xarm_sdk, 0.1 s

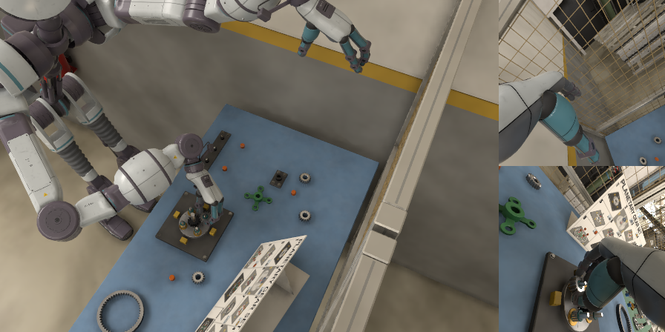R 725 -96 57, 3 -41 -91, 96 -24 13, 32, tips 22 26 153, 34 80 154, 9 77 154. L 951 189 669, 7 17 -98, -98 -15 -10, 119, tips 21 14 152, 30 -130 154, 6 -130 154. Camera 1253 -597 1458, -31 45 -84, 83 56 -1
right.set_servo_cartesian([725.4, -96.3, 57.4, 171.7, 22.6, 72.9])
right.set_gripper_position(229)
right.move_thumb(22.1, 26.4, 153.1)
right.move_index(33.8, 80.5, 154.5)
right.move_middle(9.1, 77.3, 154.0)
left.set_servo_cartesian([951.4, 189.0, 668.9, -174.3, 9.0, -80.6])
left.set_gripper_position(850)
left.move_thumb(21.4, 13.5, 151.9)
left.move_index(29.9, -129.6, 153.6)
left.move_middle(5.8, -130.1, 154.5)

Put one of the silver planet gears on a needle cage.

right.set_servo_cartesian([725.9, -97.1, 52.4, 171.7, 22.6, 72.9])
right.set_gripper_position(125)
right.move_thumb(24.8, 42.9, 149.9)
right.move_index(32.1, 68.8, 150.8)
right.move_middle(8.7, 74.7, 153.5)
left.set_servo_cartesian([951.6, 188.9, 668.7, -174.3, 9.0, -80.6])
